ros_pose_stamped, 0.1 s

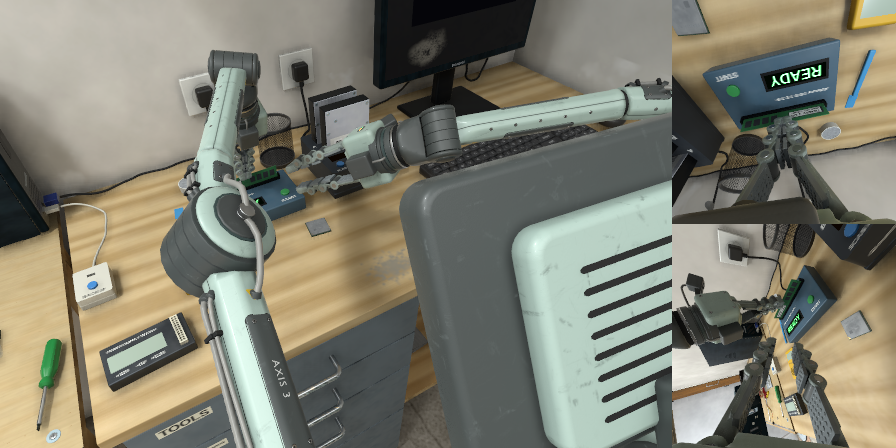R 650 -6 143, 67 56 -48, -47 -19 -86, 26. L 804 55 83, 32 0 -95, 0 100 0, 0. Camera 97 219 579, 66 -33 -68, -48 -88 -4
right_pose: {position: {x: 0.6503, y: -0.0055, z: 0.1425}, orientation: {x: -0.750, y: 0.423, z: -0.178, w: 0.476}}
right_gripper: {position: 0.0260}
left_pose: {position: {x: 0.8038, y: 0.0550, z: 0.0827}, orientation: {x: 0.002, y: 0.986, z: 0.002, w: 0.164}}
left_gripper: {position: 0.0000}

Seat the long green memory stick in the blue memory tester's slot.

right_pose: {position: {x: 0.6507, y: -0.0054, z: 0.1428}, orientation: {x: -0.750, y: 0.423, z: -0.178, w: 0.476}}
left_pose: {position: {x: 0.8028, y: 0.0552, z: 0.0947}, orientation: {x: 0.003, y: 0.987, z: 0.001, w: 0.161}}
